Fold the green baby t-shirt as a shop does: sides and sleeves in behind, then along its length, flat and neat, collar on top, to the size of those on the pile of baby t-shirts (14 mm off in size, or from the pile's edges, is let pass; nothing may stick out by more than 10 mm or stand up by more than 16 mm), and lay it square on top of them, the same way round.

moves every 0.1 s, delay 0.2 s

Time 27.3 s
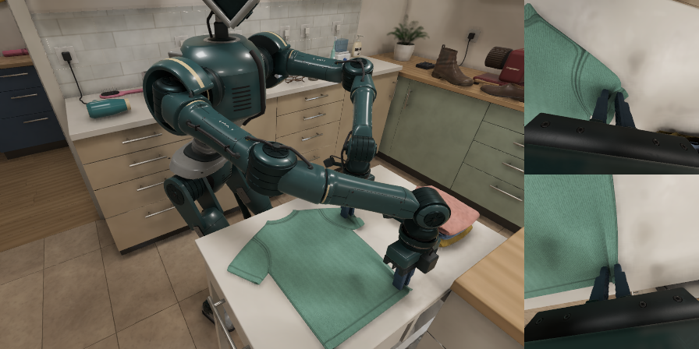C535 R579646349503600495586500551011e504578363 L564648407500600500586500551014e573567476

L497503499
R497505498 L498503499
L498504499
hold
R499506499500500500490
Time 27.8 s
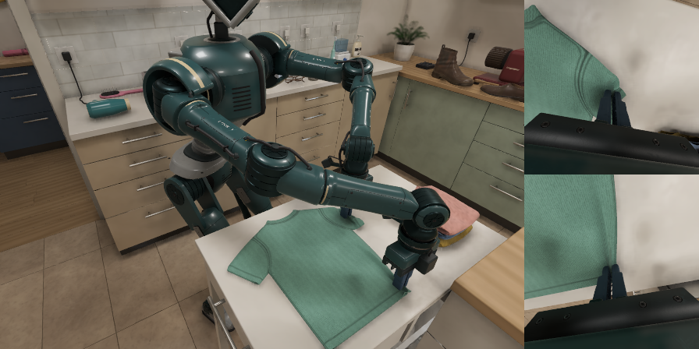C535 R578646348503600495586500550004e503578362 L563648406501600500586499551005e573567475

L499503500
R498505499
R498505499500500501500
L500504500
hold
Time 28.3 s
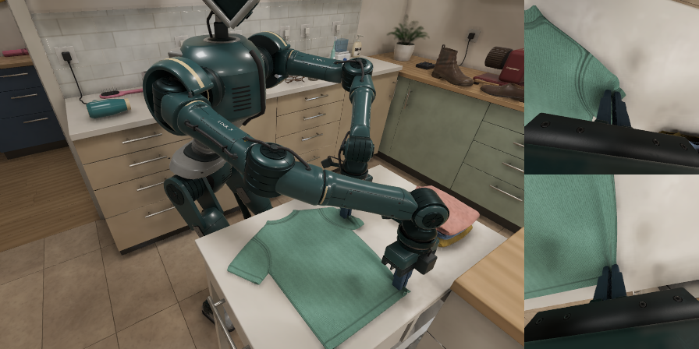C535 R578646348503600495586500550003e503578362 L562648406501600500586499551005e573567475

hold
L499503500
R499506499
L500504500
hold
R499505499
hold
